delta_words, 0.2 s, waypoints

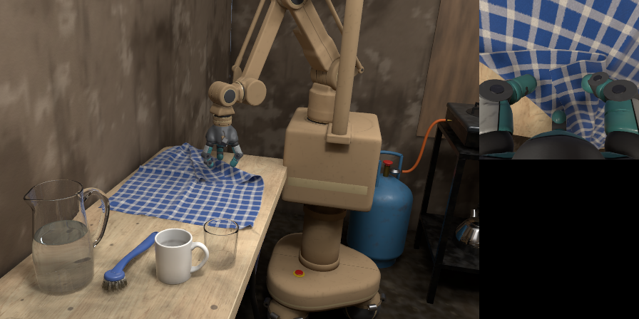R -41 520 1391, 0 100 0, -92 0 39, 64, tips 0 -42 119, 37 21 120, -37 21 119. Camera 592, 1 35 94, 100 -4 0

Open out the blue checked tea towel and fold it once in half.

R left 3 down 27 tipaway 0 open 1t500500500i499499500m501499500
